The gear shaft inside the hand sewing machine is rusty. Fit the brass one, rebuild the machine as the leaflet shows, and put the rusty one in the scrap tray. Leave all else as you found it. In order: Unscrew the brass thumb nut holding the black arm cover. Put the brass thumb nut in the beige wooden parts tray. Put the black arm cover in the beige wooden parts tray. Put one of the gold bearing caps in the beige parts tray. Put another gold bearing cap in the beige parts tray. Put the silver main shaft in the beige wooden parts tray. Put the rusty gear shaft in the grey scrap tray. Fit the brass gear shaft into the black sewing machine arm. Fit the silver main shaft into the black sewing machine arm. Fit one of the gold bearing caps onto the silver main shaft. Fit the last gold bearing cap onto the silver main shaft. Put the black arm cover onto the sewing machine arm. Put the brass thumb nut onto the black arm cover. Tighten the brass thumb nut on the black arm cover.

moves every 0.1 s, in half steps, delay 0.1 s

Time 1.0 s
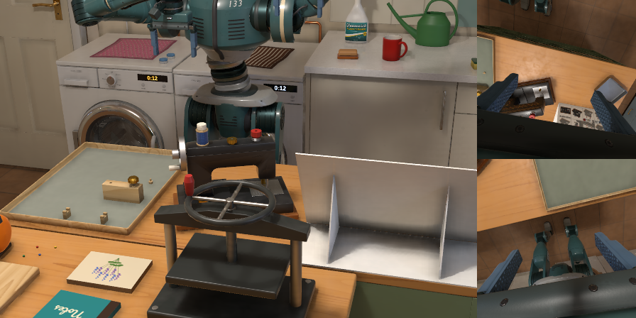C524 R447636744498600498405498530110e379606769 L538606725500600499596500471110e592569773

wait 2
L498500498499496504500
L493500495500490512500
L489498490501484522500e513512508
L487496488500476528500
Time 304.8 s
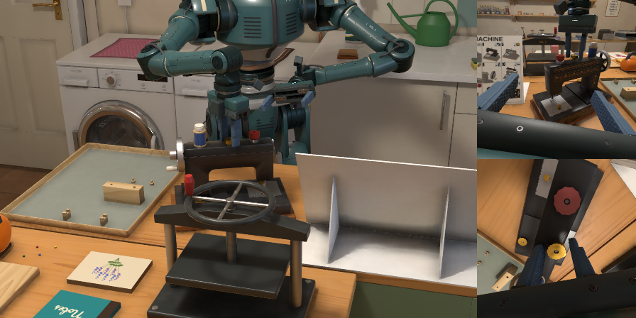C524 R488667650503600500563498422037e437629703 L523662698463507407410523538110e618646760

R500500500500394500500
R500500500500396500500
R500500500500396500500
R500500500500396500500
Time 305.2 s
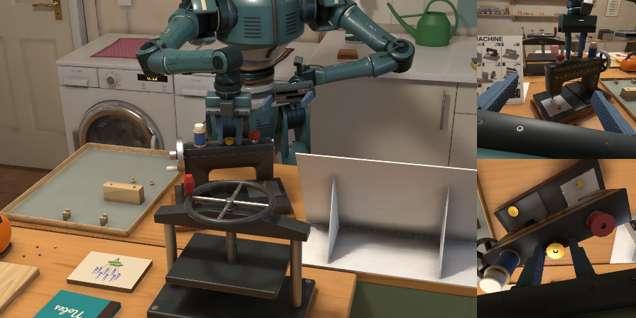C524 R487667650502600503600498498037e437627702 L523662698463507407410523538110e618646760

R500500500500396500500
R500500500500396500500
R498498500500396500500
R498498500500396500500
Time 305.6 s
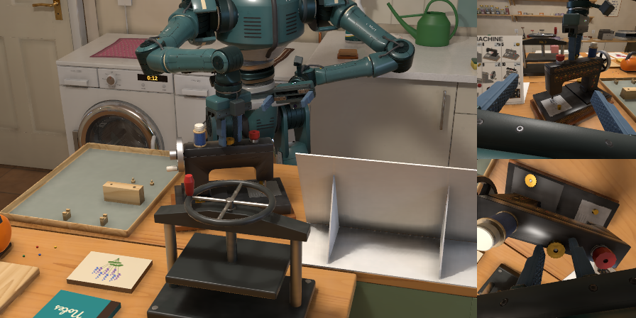C524 R487667649499600503573498568037e436625702 L523662698463507407410523538110e618646760

R500500500500396500500
R502500500500396498500
R502500500500396500500
R500500500500396500500
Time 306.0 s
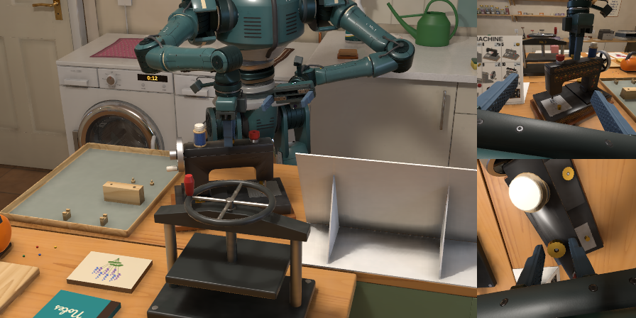C524 R487667648498600502505498600037e436624702 L523662698463507407410523538110e618646760

R500500500500396500500
R500500500500396500500
R500500500500396500500
R500500500500396500500
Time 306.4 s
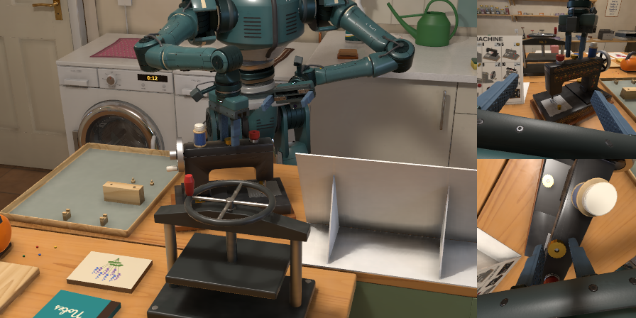C524 R488667648497600499433498575037e435623702 L523662698463507407410523538110e618646760

R500500500500396500500
R500500500500396500500
R500500500500396500500
R498500500500398500500
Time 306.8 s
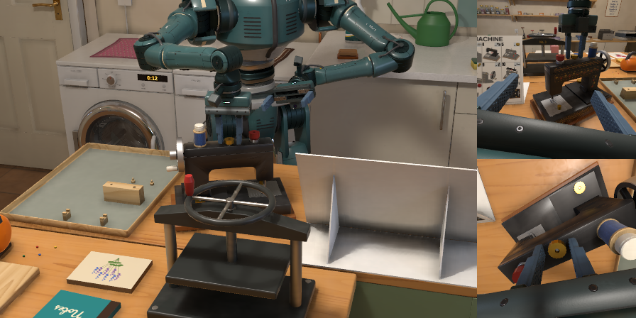C524 R488667649498600497400498507037e435622702 L523662698463507407410523538110e618646760

R500500500500410500500
R500500500500426502500
R500500500500456502500
R500500500500484500500
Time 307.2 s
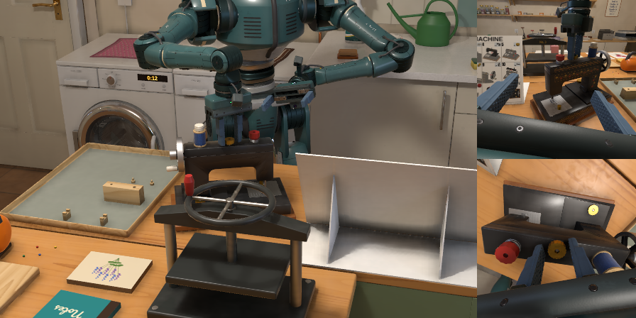C524 R489667649499600497414498448037e435621702 L523662698463507407410523538110e618646760

hold
hold
R500500500500500500463
hold
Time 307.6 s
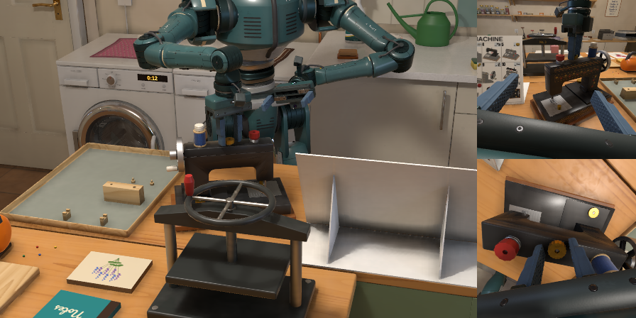C524 R489667649500600497416498446037e435621702 L523662698463507407410523538110e618646760

hold
hold
hold
hold
R502500502500514500500
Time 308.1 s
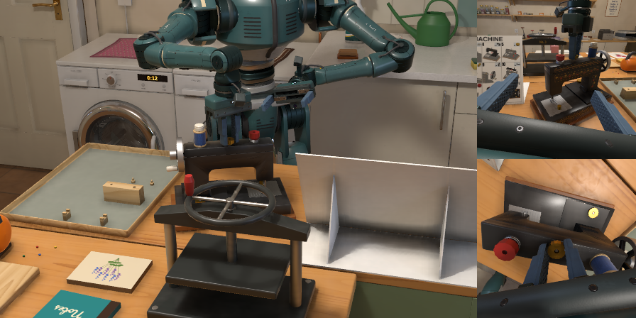C524 R488667649500600497416498446024e435621702 L523662698463507407410523538110e618646760

R502500502500530500500
R500500502500548500500
R500500502500566500500
R500500502500584500500
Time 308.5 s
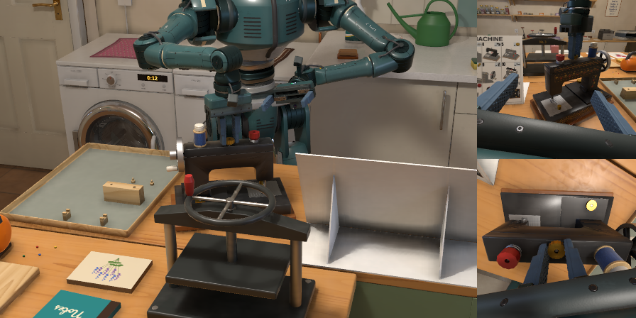C524 R488667649499600497405498470024e435621702 L523662698463507407410523538110e618646760

R502500502500598500500
R502500502500604500500
R502500502500606500500
R502500502500606500500
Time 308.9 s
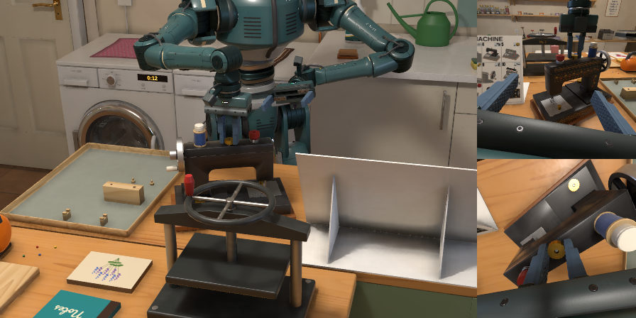C524 R488667648497600498408498540024e435622702 L523662698463507407410523538110e618646760

R502500502500604500500
R502502502500604500500
R502502500500606500500
R502502500500606500500
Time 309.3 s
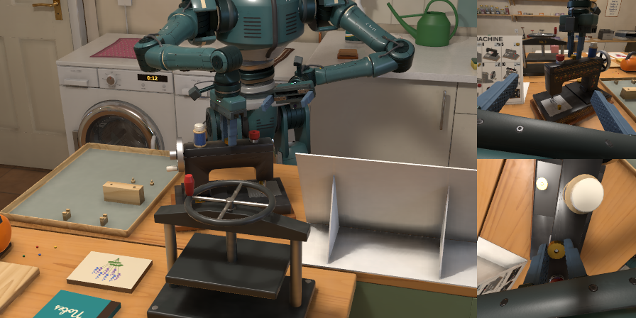C524 R487667648497600501462498592024e435623702 L523662698463507407410523538110e618646760

R502502500500606498500
R502500500500604498500
R502500498500604500500
R502500498500604500500
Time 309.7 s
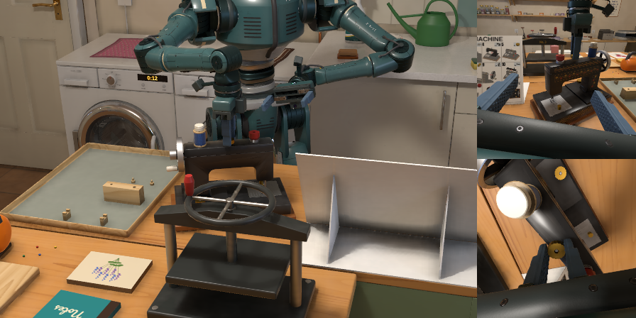C524 R487667649498600503538498593024e436624702 L523662698463507407410523538110e618646760

R504500499500604500500
R504500499500604500500
R502500498498604500500
R502500498498604500500
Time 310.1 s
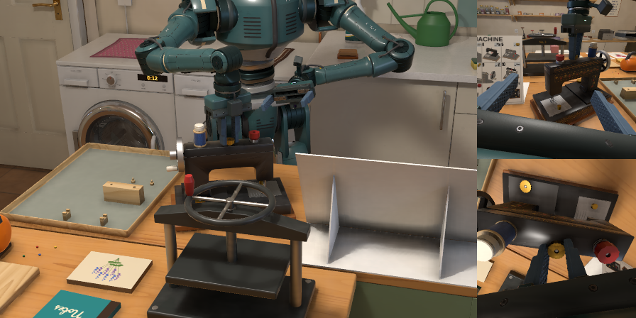C524 R487667650501600503592498540024e436625702 L523662698463507407410523538110e618646760

R502500498500604500500
R502500498500604500500
R502500498498604500500
R502500498498604500500
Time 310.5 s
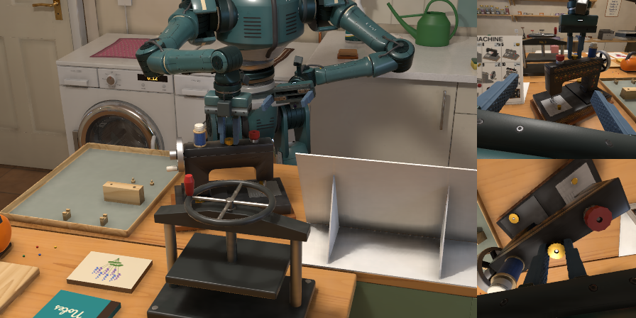C524 R487667650503600502593498464024e437627702 L523662698463507407410523538110e618646760

R502500498500604500500e508514501
R502502498500604500500
R500502498500604500500
R500502498500604500500
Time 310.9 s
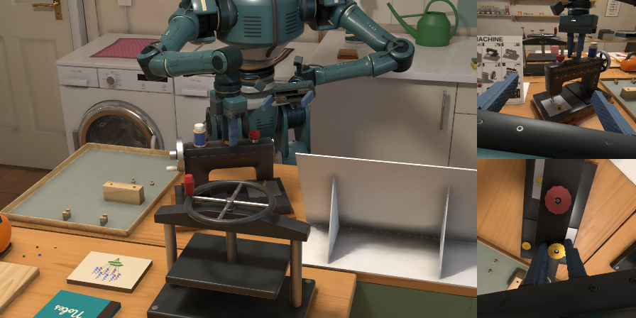C524 R488667650503600499542498409024e438629703 L523662698463507407410523538110e618645760

R500500498500604500500
R500500498500592500500
R500500498500574500500
R500500498500544500500
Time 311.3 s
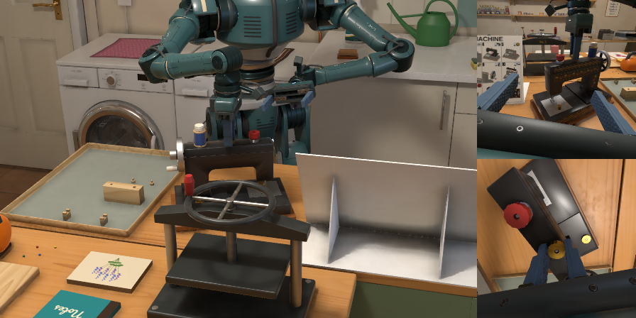C524 R488667649502600498473498404024e439631703 L523662698463507407410523538110e618645760

hold
hold
R500500498500500500500
hold
R500500498500500500515
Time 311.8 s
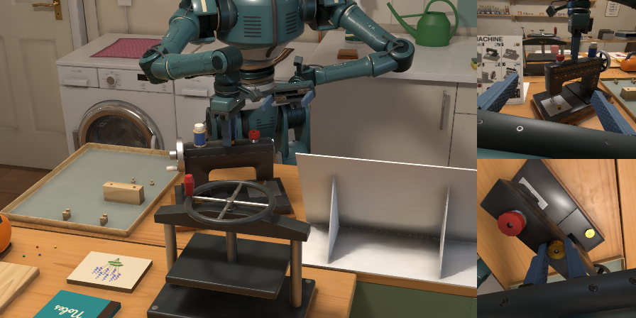C524 R488667649501600497460498408024e439631703 L523662698463507407410523538110e618645760

R500500498500498500513
hold
R500500502500500500500
hold
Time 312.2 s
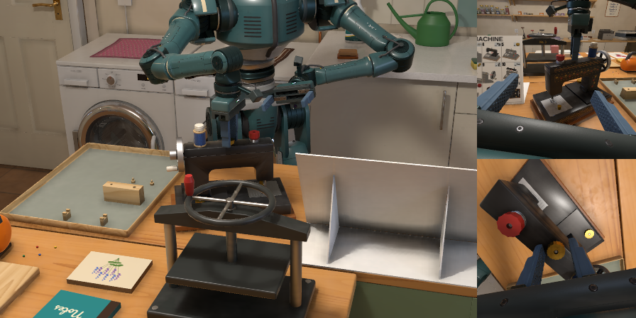C524 R489667649501600497461498408037e439631703 L523662698463507407410523538110e618645760

hold
R500500500500498500500
R500500500500486500500
R500500500500472500500
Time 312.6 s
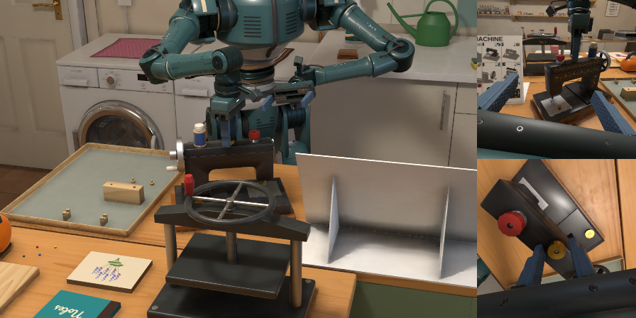C524 R489667649501600497462498408037e439631703 L523662698463507407410523538110e618645760

R500500500500452500500
R500500498500434500500
R498500498500416500500
R498498500500404500500
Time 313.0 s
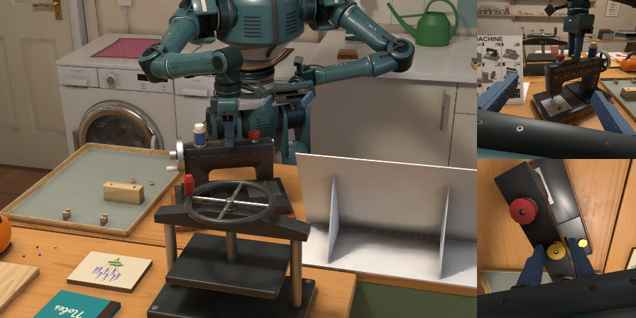C524 R488667649502600498501498400037e438630703 L523662698463507407410523538110e618645760

R500498500500398500500
R500500500500396500500
R500500500500396500500
R500498500500396500500
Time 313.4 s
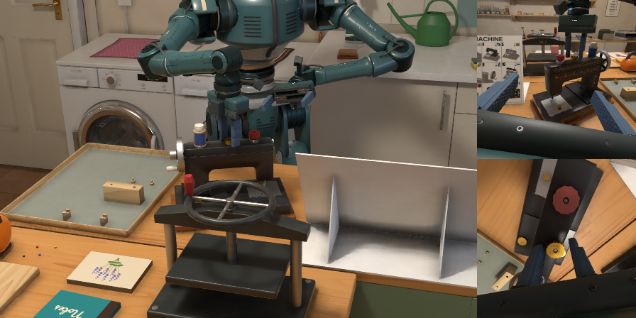C524 R488667650503600501570498428037e438628702 L523662698463507407410523538110e618645760

R500498500500396500500
R500500500500396500500
R500500500500396500500
R500500502500396500500
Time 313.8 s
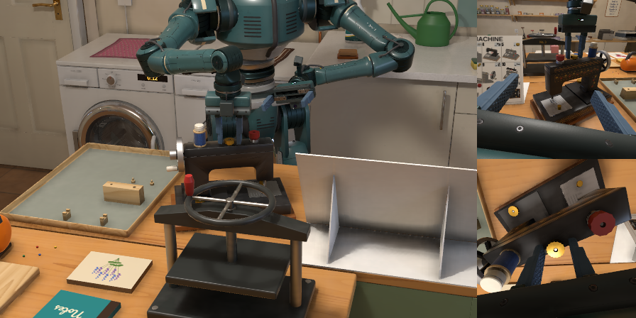C524 R487667649502600502600498498037e437627702 L523662698463507407410523538110e618645760

R500500502500396500500
R498502500500396500500
R500502500500396500500
R500500500500396500500
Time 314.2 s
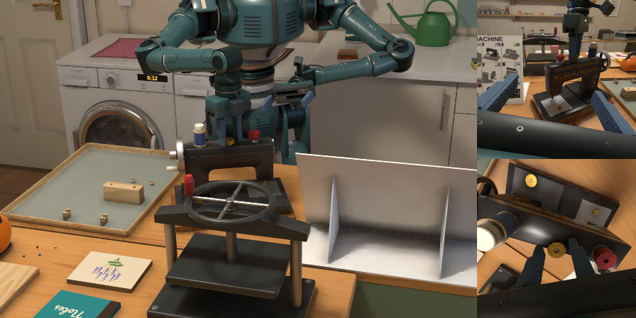C524 R487667649499600503573498568037e436625702 L523662698463507407410523538110e618645760

R500498500500396500500
R500500498500396500500
R502502500500396500500
R502502500500396500500
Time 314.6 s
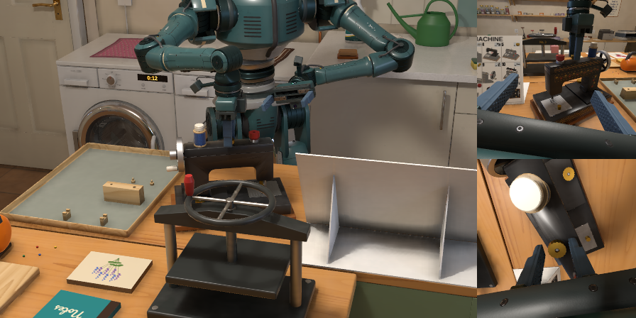C524 R487667648497600502505499600037e436624702 L523662698463507407410523538110e618645760

R500500500500396500500
R498500500502396500500
R500500500502396500500
R502500500500396500500
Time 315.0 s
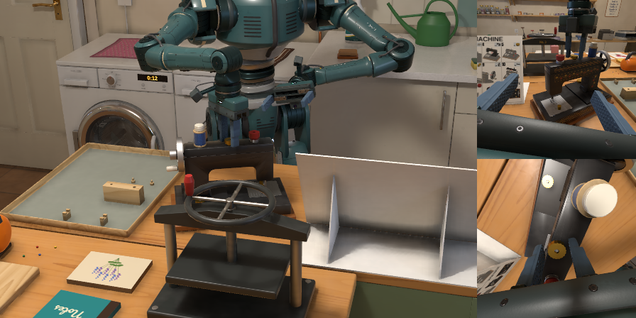C524 R488667648497600500434498575037e436623702 L523662698463507407410523538110e618645760

R500500500500396500500
R498498500500394500500
R498498500500396500500
R500500500500398500500
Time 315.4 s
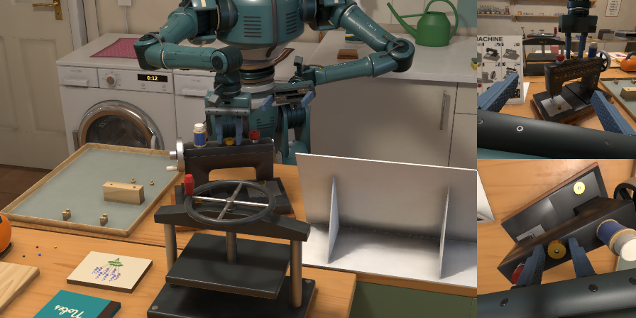C524 R488667648498600498400498507037e435622702 L523662698463507407410523538110e618645760

R500502500500408500500
R500500500500426500500
R500500500500456500500
hold
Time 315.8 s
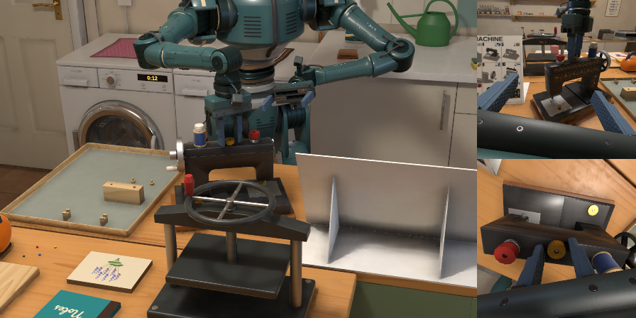C524 R488667649500600497415498448037e435621702 L523662698463507407410523538110e618645760

hold
hold
R500500500500500500463
hold
hold
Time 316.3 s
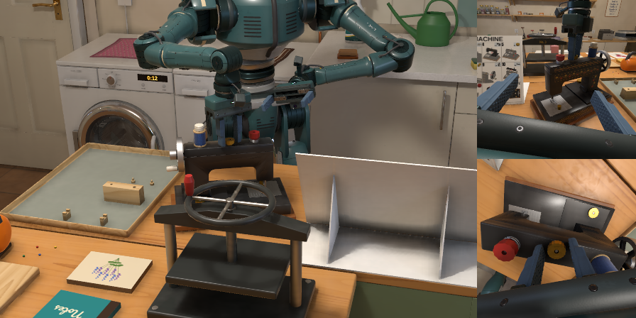C524 R488667649500600497416498446032e435621702 L523662698463507407410523538110e618645760

hold
hold
hold
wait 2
R500500500500514500500
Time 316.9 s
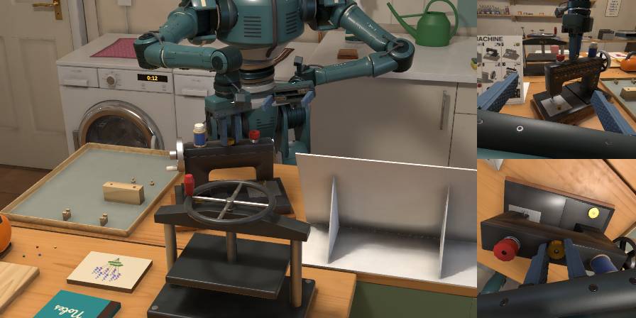C524 R488667649500600497416498446024e435621702 L523662698463507407410523538110e618645760

R500500500500530500500
R500500500500548500500
R500500500500564500500
R500500500500584500500
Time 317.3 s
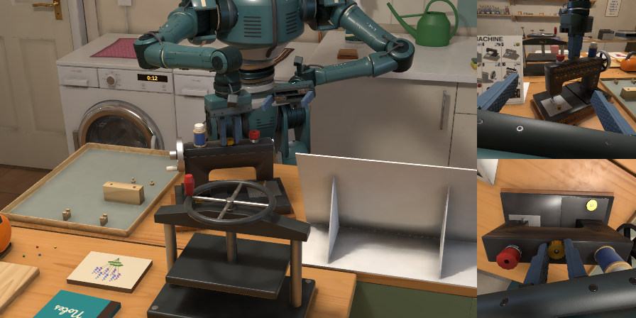C524 R488667649499600497405498470024e435621702 L523662698463507407410523538110e618645760

R500500500500598500500
R500500500500602500500
R502500500500604500500
R502500500500604500500
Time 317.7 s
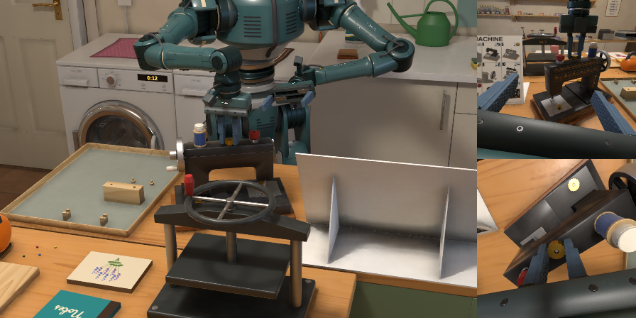C524 R488667648497600498408498540024e435622702 L523662698463507407410523538110e618645760

R502500500500604500500
R502500500500604500500
R502500500500604500500
R502500498500604500500
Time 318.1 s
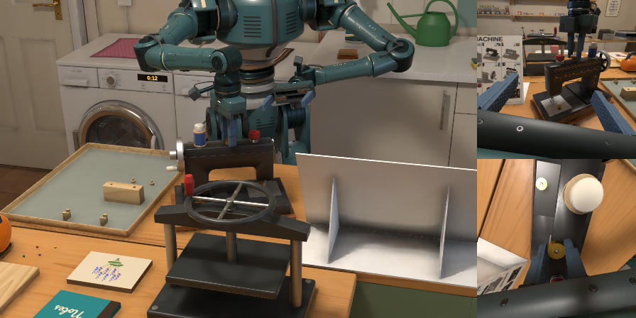C524 R487667648497600501462498593024e435623702 L523662698463507407410523538110e618645760

R504500499500604500500
R504500499500604500500
R504498499500604500500
R504498499500604500500
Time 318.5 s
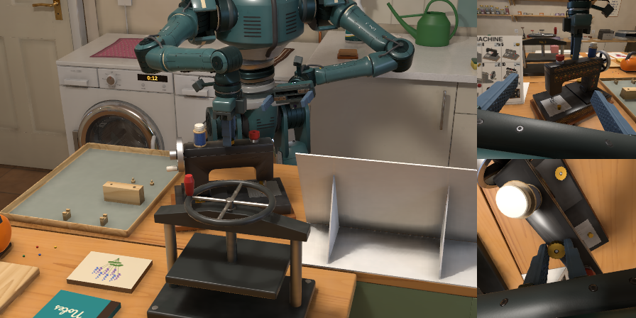C524 R487667649498600503529498596024e436624702 L523662698463507407410523538110e618645760

R502500498498606498500
R502500498498604498500
R502500498500604500500
R502500498500604500500
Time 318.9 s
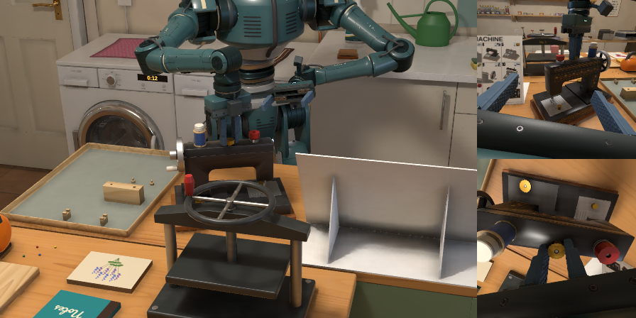C524 R487667649501600503587498548024e436625702 L523662698463507407410523538110e618645760

R500500498500604500500
R500500498500604500500
R500500498500604500500
R500500498500604500500e506514501
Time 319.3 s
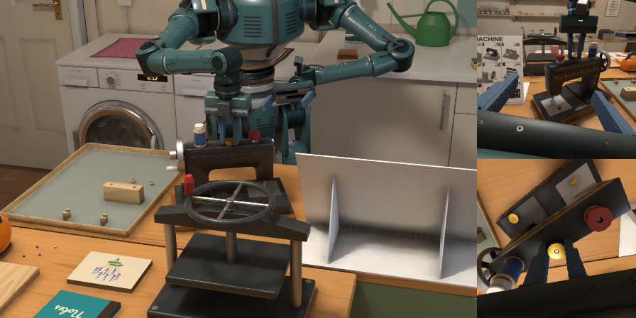C524 R487667650503600502596498474024e437627703 L523662698463507407410523538110e618645760

R500500498500604500500
R500500498500606500500
R500500498500604500500
R500500500500604500500
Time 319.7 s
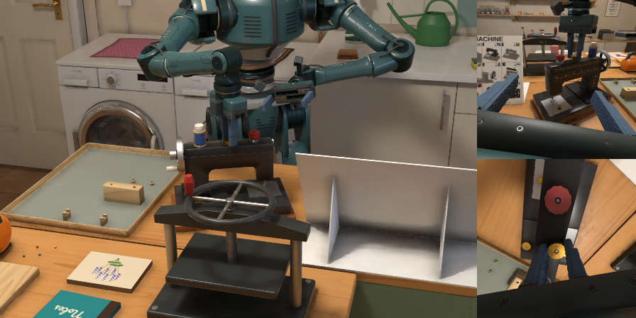C524 R488667650503600500550498414024e437629703 L523662698463507407410523538110e618645760

R500498500500602500500
R500500500500592500500
R500500502500576500500
R500500502500544500500
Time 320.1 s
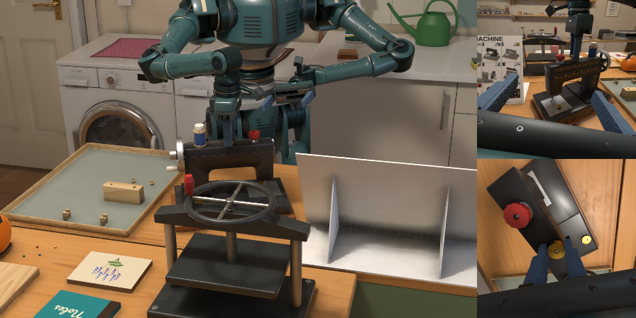C524 R488667649502600497473498404024e438631703 L523662698463507407410523538110e618645760

R500500502500516500500
hold
hold
R500500502500498500515
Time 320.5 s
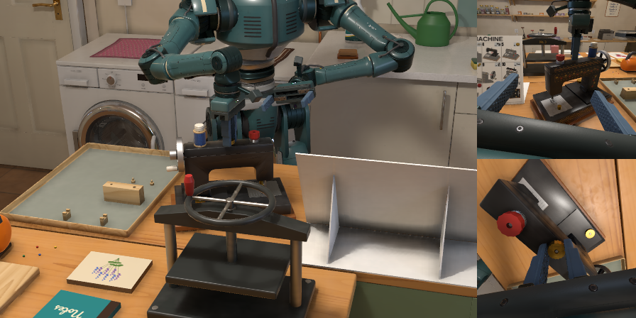C524 R488667649502600497460498408024e438631703 L523662698463507407410523538110e618645760

R500500502500498500513
R500500500
hold
hold
